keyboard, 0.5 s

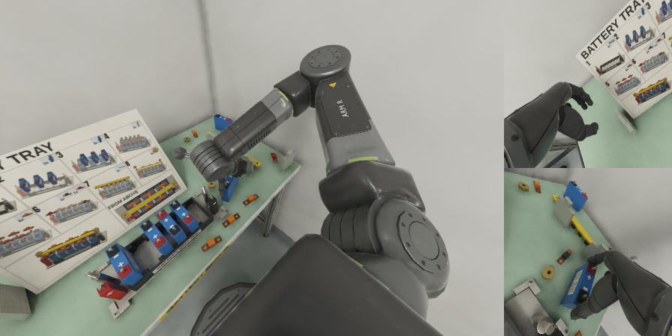R -57 460 361, 0 100 0, 31 0 95, 96, tips 15 -12 123, 24 105 125, 6 106 125, -10 40 66, -21 39 60. L -541 315 13, 0 100 0, 67 0 -75, 36, tips 15 -21 124, 24 -72 125, 6 -72 126, -10 -40 66, -21 -39 59. Base. Head -42 45. Camera 531, 3 74 67, 100 -4 0

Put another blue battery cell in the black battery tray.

R> f1 x16 thumb 0 18 3 index 0 -5 2 middle 0 -9 1 ring 0 1 -1
